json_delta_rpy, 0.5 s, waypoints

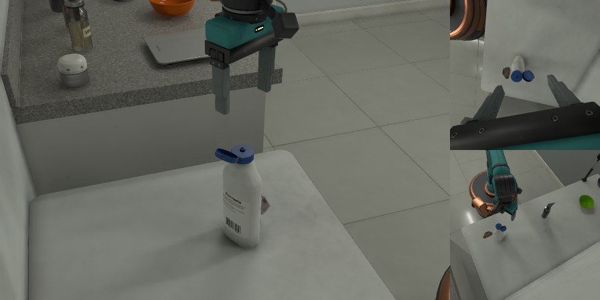R 768 -183 1096, 0 0 -100, 88 47 0, 80. Camera 986 424 1459, -24 -77 -59, -95 30 0

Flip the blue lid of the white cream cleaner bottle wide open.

{"done": true}
